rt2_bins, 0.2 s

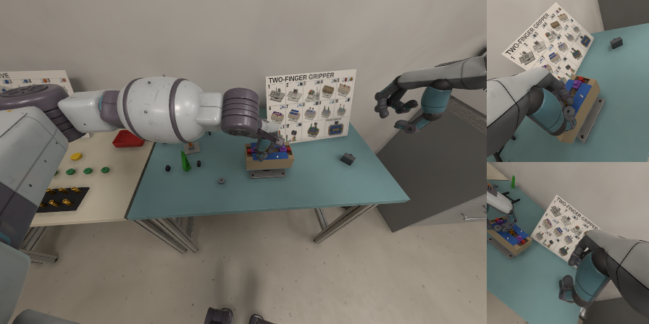R 614 -297 300, 0 0 -100, 90 43 0, 13, tips 24 34 133, 26 82 135, 9 54 93. L 602 14 133, 0 -1 -100, -94 35 -1, 27, tips 22 -35 153, 34 -82 155, 9 -81 154. Base. Head 11 51. Camera 202 15 562, 62 12 -77, 18 -98 0

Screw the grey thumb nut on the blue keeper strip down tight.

0 128 128 128 128 128 128 225 128 128 128 128 128 128 128 128 128 128 129 128 128 127 147 197 128 128 128 128 128 128 128 128 128 128 128 128 128 128
